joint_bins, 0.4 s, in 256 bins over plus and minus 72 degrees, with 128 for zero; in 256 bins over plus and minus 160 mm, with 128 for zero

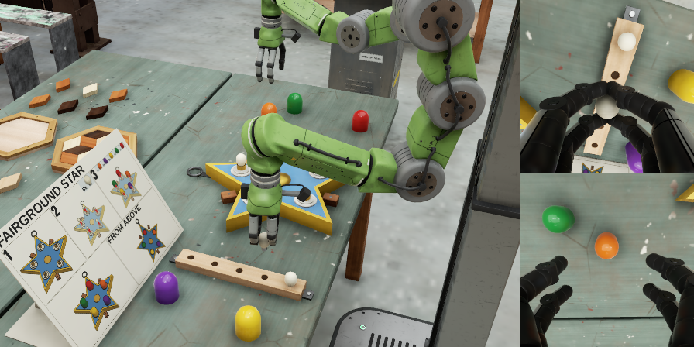R joints 22 19 33 54 131 133 19, 559 -388 176, 0 0 -100, 0 100 0, 82, tips 18 -49 147, 18 49 147, -18 49 147, -18 -49 147. L joints 21 -21 21 112 121 146 22, 339 296 122, 0 0 -100, -21 98 0, 0, tips 18 4 147, 18 -6 147, -18 -4 146, -18 6 146. Torso joints 831. Base. Camera 29 1187 941, 28 -77 -57, -94 -34 0

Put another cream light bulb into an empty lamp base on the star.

128 128 128 128 128 128 128 166 128 128 128 128 128 128 128 128 128 128 128 128 112 130 132 130 113 145 157 0 128 128 128 128 128 128 128 128 128 128 128 128 128 128 128 128
